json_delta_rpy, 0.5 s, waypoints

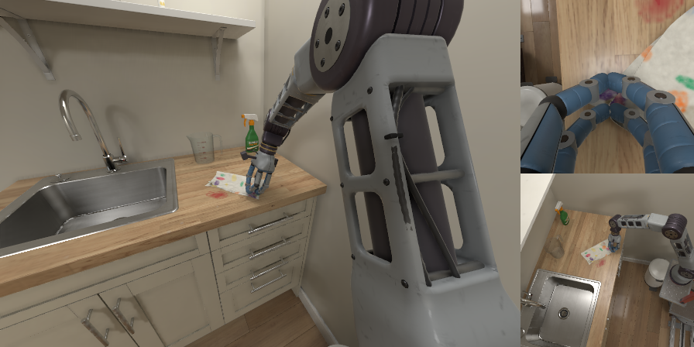R 861 57 940, -7 34 -94, 98 18 -1, 0, tips 18 -4 147, 18 6 148, -18 8 148, -18 -3 147. Base. Head -14 28. Camera 332 168 1294, 86 -22 -47, -25 -97 0

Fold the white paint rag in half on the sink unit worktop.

{"arm": {"position": {"x": 1.0, "y": -0.1, "z": 21.3}, "rotation": {"roll": 0.1, "pitch": 0.4, "yaw": -0.1}, "grip": 0.31, "thumb": {"thumb_x": 0.0, "thumb_y": -23.8, "thumb_z": -0.3}, "index": {"index_x": 0.0, "index_y": 21.7, "index_z": -1.8}, "middle": {"middle_x": 0.0, "middle_y": 19.9, "middle_z": -0.9}, "ring": {"ring_x": 0.0, "ring_y": -24.7, "ring_z": -0.6}}, "base": {"forward": -0.1, "left": 0.5, "turn_left": 0.0}, "head": {"pan": -0.1, "tilt": 0.0}}
